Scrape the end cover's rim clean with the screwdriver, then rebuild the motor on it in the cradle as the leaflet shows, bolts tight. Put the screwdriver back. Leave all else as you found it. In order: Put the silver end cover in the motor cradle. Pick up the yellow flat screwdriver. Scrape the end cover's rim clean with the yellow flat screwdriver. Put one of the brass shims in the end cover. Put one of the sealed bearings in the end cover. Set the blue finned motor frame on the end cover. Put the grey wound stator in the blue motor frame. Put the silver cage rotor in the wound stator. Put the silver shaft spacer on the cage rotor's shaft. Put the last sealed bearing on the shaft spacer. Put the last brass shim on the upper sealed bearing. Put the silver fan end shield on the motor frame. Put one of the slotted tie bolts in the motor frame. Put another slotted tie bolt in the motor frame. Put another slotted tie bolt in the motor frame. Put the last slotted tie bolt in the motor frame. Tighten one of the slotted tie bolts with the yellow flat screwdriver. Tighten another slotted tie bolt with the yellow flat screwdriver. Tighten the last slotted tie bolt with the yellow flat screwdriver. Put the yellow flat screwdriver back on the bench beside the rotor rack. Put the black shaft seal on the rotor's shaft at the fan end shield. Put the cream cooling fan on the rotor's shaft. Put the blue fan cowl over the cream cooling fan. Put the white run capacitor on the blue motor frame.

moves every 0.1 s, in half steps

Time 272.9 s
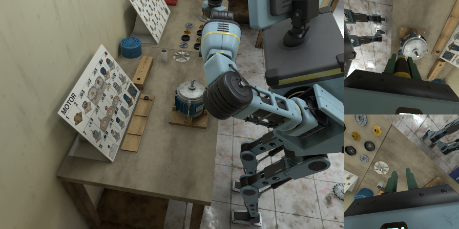C548 R550672556500600500565500424024e612637597 L540659456499600508404496528029e536612375

L495512504500524500500
L495512504500524500500
L495512504500524500500
L495512504500524500500
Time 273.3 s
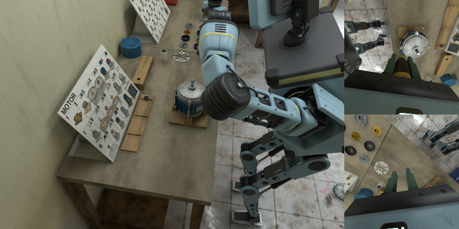C548 R550672556500600500565500424024e612637597 L539659456500600508410496544029e535614375

L495512509496526500500
L496512512494530500500
L498512516489536504500e497494531
L499512520488544507500e501486540
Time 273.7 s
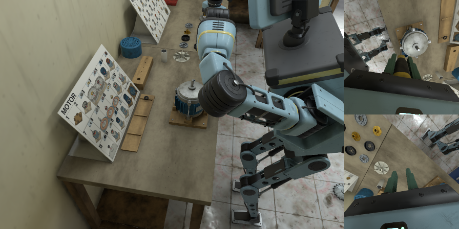C548 R550673556500600500565500424024e612637597 L538658458499600503422498563029e534614380

L502514521487556510500e497494542
L502514521489566511500e494504539
L500516515494574507500e490516519
L496516510499582503500e485528506
